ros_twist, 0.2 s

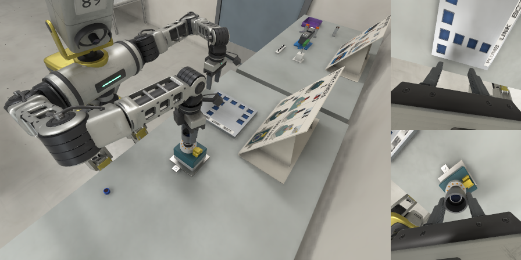R 397 41 142, 0 0 -100, 89 -45 0, 47. L 293 368 108, 0 0 -100, 0 -100 0, 58. Base. Camera 637 -310 665, -34 55 -76, 82 57 5

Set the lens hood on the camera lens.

right_twist: {linear: {x: 0.003, y: 0.002, z: 0.005}, angular: {x: 0.01, y: -0.04, z: -1.40}}
right_gripper: {position: 0.044}
left_twist: {linear: {x: 0.000, y: 0.000, z: 0.000}, angular: {x: 0.00, y: 0.00, z: 0.00}}
left_gripper: {position: 0.058}
cmd_vel: {linear: {x: 0.000, y: 0.000}, angular: {z: 0.00}}
